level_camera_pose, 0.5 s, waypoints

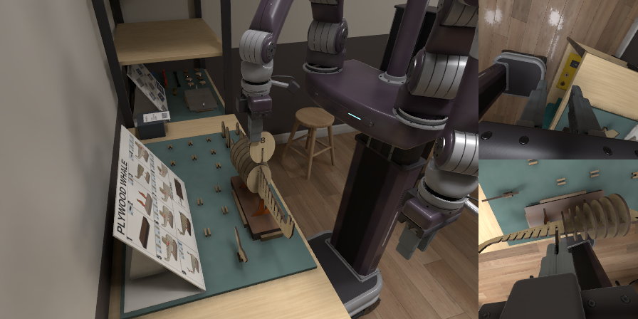R 37 410 658, 0 100 1, -25 -1 97, 4. L 330 479 364, -1 100 0, -90 -1 -44, 32. Base. Camera 708, -1 59 80, 100 1 0
R509602415500600501475499597004 L583620341499600500410499456032 B500500500

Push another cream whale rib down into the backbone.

R510606413500600500473500596000
